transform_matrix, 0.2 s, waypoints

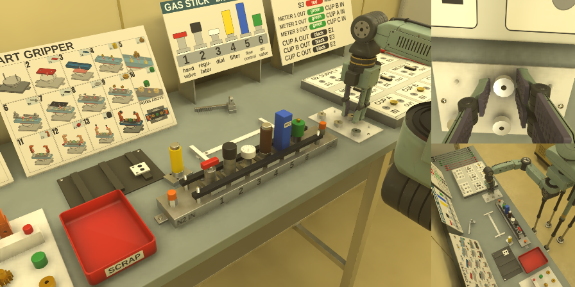R 609 -371 28, 0 0 -100, -100 -4 0, 31. Base. Camera 96 460 526, 69 -47 -55, -58 -81 -4
matrix: 0.035 -0.999 0.002 0.609 -0.999 -0.035 -0.001 -0.371 0.001 -0.002 -1.000 0.028; gripper: 0.031
base: 0.000 0.000 0.000

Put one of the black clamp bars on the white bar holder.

matrix: 0.035 -0.999 0.002 0.608 -0.999 -0.035 -0.001 -0.369 0.001 -0.002 -1.000 0.052
